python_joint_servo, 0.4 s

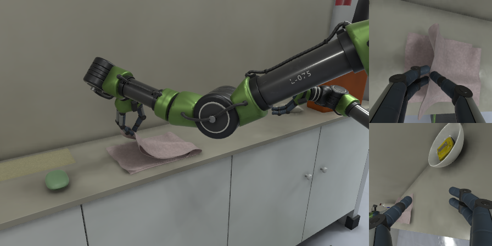R joints 8 3 106 91 -61 77, 637 -112 112, 74 52 -42, 0 -63 -77, 70, tips 0 -44 145, 12 43 147, -12 43 147. L joints 32 51 55 54 -110 70, 712 468 102, 33 -13 -94, 0 -99 14, 0, tips 0 8 146, 12 -10 148, -12 -8 148. Torso joints 556. Camera -109 766 436, 80 -49 -35, -53 -85 -1
right.servo_j([0.134, 0.047, 1.845, 1.596, -1.059, 1.343])
right.gripper.move(0.070)
right.move_thumb(0.000, -0.044, 0.145)
right.move_index(0.012, 0.043, 0.147)
right.move_middle(-0.012, 0.043, 0.147)
left.servo_j([0.556, 0.888, 0.961, 0.938, -1.919, 1.222])
left.gripper.move(0.000)
left.move_thumb(0.000, 0.008, 0.146)
left.move_index(0.012, -0.010, 0.148)
left.move_middle(-0.012, -0.008, 0.148)
torso.move(0.556)

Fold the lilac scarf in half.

left.servo_j([0.598, 0.958, 0.737, 0.942, -1.869, 1.090])
left.move_thumb(0.000, -0.012, 0.137)
left.move_index(0.012, 0.007, 0.141)
left.move_middle(-0.012, 0.008, 0.140)
